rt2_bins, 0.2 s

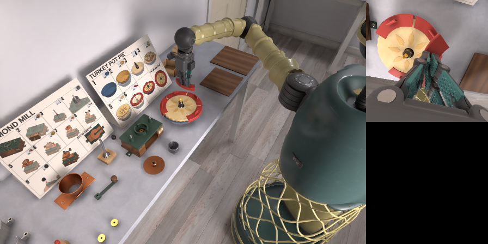R 438 -558 1026, 0 0 -100, -86 -51 0, 4. Base. Camera 783 335 1822, -23 -62 -75, -94 35 0

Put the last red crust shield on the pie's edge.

0 143 147 128 129 128 141 255 128 128 128
